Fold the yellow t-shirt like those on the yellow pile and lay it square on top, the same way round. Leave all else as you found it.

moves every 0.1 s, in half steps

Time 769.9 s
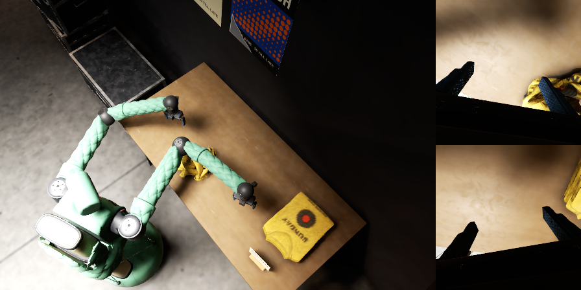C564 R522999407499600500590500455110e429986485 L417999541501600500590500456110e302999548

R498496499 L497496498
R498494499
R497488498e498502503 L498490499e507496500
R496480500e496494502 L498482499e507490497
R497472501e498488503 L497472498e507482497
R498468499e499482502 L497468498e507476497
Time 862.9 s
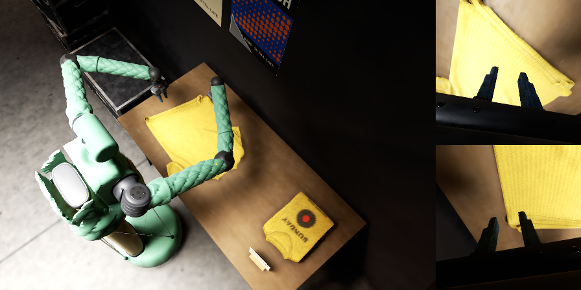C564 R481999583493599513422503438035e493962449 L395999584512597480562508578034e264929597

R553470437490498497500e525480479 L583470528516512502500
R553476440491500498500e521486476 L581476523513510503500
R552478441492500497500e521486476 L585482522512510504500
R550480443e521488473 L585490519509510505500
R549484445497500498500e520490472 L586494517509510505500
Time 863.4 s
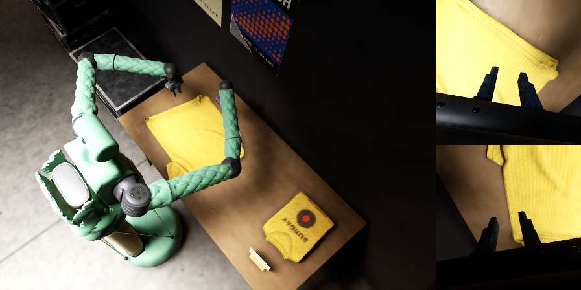C564 R496999566496600506422500437035e501958438 L420999592507599490570502572034e287933603

R550486443495500496500 L586496517509510505500
R549488442495500496500 L587496516509510505500
R548488443497500498500 L586494517509508505500
R548488443497500498500 L592496517509508505500e614512501
R544486445497500498500 L589498517509508505500e611504499
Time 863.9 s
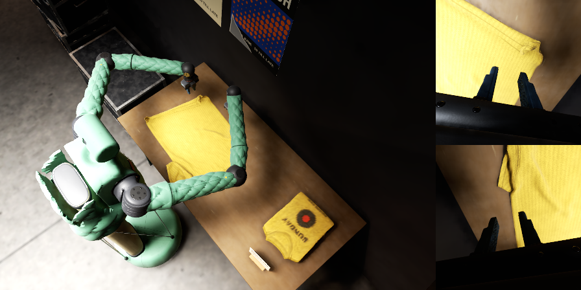C564 R509999552499600502422500437035e508957425 L444999597501600497575501566034e313937605

R537488453497500498500 L574496513508508503500
R526490467 L551496510506506502500
R511492483498500499500e501492506 L526496506
hold
R497496498
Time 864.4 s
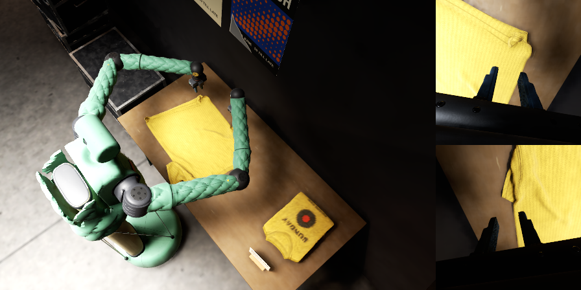C564 R514998547500600501422500437035e511955420 L453999599500600500578500563034e326936605

hold
hold
hold
R502500497
hold
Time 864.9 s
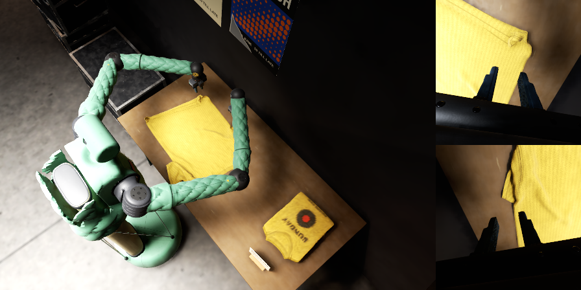C564 R515998547500600501422500437035e511955419 L453999599500600501578500563034e326937605

hold
hold
R498500496500492500504 L497500498500506500516
R500504497500482500500 L497504498500510500500
R501510496500472500500 L497510500500516500500
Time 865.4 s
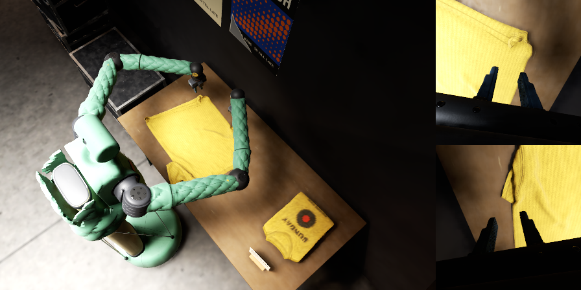C564 R514999547500600500427500432039e511955420 L453999599500600500580500560034e325937605

R502514494500466500497 L498512503500520500500
R502518494500462500500 L496514505500524500500
R504516495500462500500 L498512503501524498500
R504516495500462500500e496496515 L496512502501522498500
R504516495500460500500 L495514503500522500500
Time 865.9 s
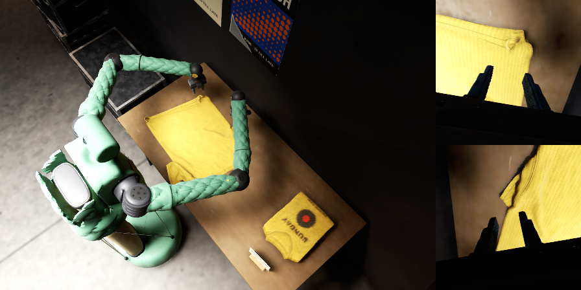C564 R515999546500600500453500412036e511955419 L452999600501600501590499543050e325938604

R504516495500460500500 L495516503500524500500
R504516495502462501500 L495516503502524501500
R502518494502462501500 L495514503502524501500
R502518494500462500500 L498514503500522500500
R501516496500462500500 L498514503500522500500
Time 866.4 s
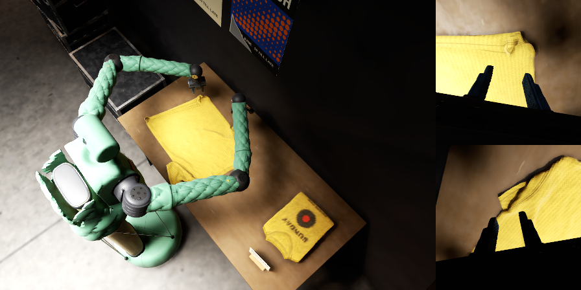C564 R516999546499600500491500400036e511955418 L451999602500600501598500520050e324940604

R501514496500460500500e495498516 L496514502500524500500e514508498
R502516494500460500500e496498515 L496512502501524498500e514504498
R504516495500460500500e494500513 L495512503501522498500
R502516494500462500500e493504515 L495514503500522500500
R502516494500462500500e493504515 L498514503500524500500
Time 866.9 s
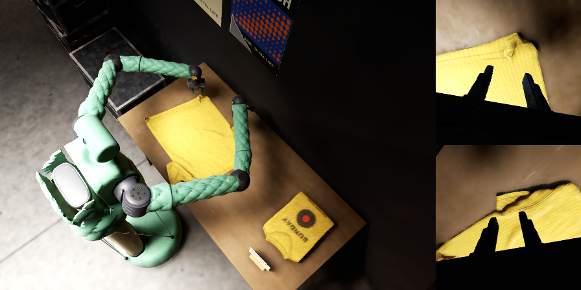C564 R517999545499600499524500403036e512954418 L450999603501600501600499501050e324940604

R502518494502462501500e493506515 L498514503500524500500
R504518495502462501500 L498514503500524500500
R504518495501460498500 L496514502500524500500
R502520497501460498500 L496514499500522500500
R501520496500460500500 L496514502500522500500
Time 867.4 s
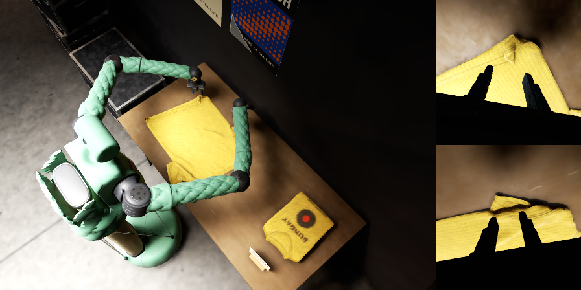C564 R518999544500600500557500418036e512955417 L449999605501600500598499479050e324941604

R500520497500462500500 L496514502500524500500
R501520498500462500500 L496514502501524498500
R501520496500462500500e492504519 L497512500503524500500
R501522496500462500500e492502519 L497514500502524501500
R502520494500462500500 L497514500500524500500
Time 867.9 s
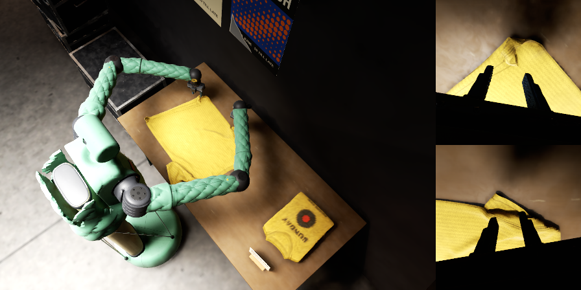C564 R518999544499600499582500443036e511955418 L448999606501600501591500458050e324942604

R502520497502460501500 L499514502500522500500
R501520496500460500500 L499514502500522500500
R501520496500462500500 L497514500500524500500
R501520496500462500500 L497516500500524500500e521506496
R504520495502462501500 L497514500500524500500
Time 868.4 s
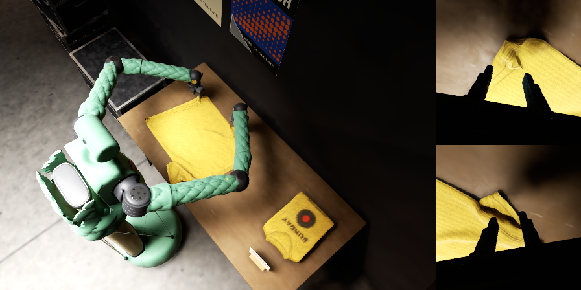C564 R519999544499600499598501479036e511956418 L447999607501600500578499438050e324943603

R504520495503462500500 L499512502500524500500
R502522494501462498500 L496514502500524500500
R501520496500462500500e491504524 L496512502501522498500
R500516497500468500500 L497510500501518498500
R501508498500478500500 L498506499502514501500
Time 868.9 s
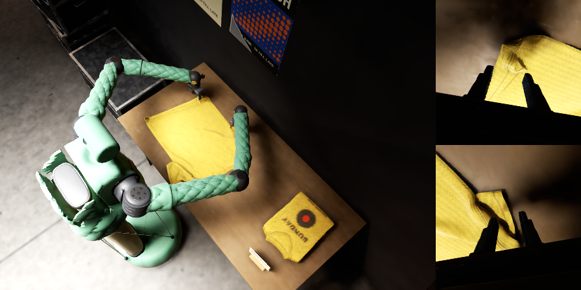C564 R520999543499600499599501511036e510957419 L447999608501600500565499424050e324945603

R502504497500488500500
L500496497500502500500
L500496497
hold
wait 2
R497496498
